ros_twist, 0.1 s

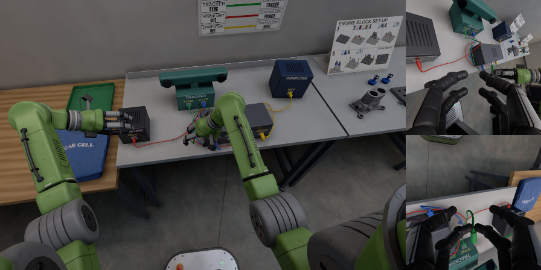R 532 -26 1026, 19 41 -89, -6 91 40, 59, tips 18 -38 147, 18 38 147, -18 8 143, -18 -9 144. L 556 211 1119, 32 -71 -63, -23 -70 67, 20, tips 18 18 147, 18 -18 146, -18 -18 147, -18 18 147. Base. Head -6 55. Camera 105 -7 1667, 57 -6 -82, -11 -99 0

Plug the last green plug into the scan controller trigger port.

right_twist: {linear: {x: -0.080, y: -0.202, z: -0.114}, angular: {x: -0.58, y: 0.14, z: -0.02}}
right_gripper: {position: 0.060}
right_thumb: {thumb_x: 0.000, thumb_y: 0.000, thumb_z: 0.000}
right_index: {index_x: 0.000, index_y: 0.000, index_z: 0.000}
right_middle: {middle_x: 0.000, middle_y: 0.000, middle_z: 0.000}
right_ring: {ring_x: 0.000, ring_y: 0.000, ring_z: 0.000}
left_twist: {linear: {x: 0.000, y: 0.000, z: 0.000}, angular: {x: 0.00, y: 0.00, z: 0.00}}
left_gripper: {position: 0.020}
left_thumb: {thumb_x: 0.000, thumb_y: 0.000, thumb_z: 0.000}
left_index: {index_x: 0.000, index_y: 0.000, index_z: 0.000}
left_middle: {middle_x: 0.000, middle_y: 0.000, middle_z: 0.000}
left_ring: {ring_x: 0.000, ring_y: 0.000, ring_z: 0.000}
cmd_vel: {linear: {x: 0.000, y: 0.000}, angular: {z: 0.00}}
head: {pan: 0.00, tilt: 0.00}
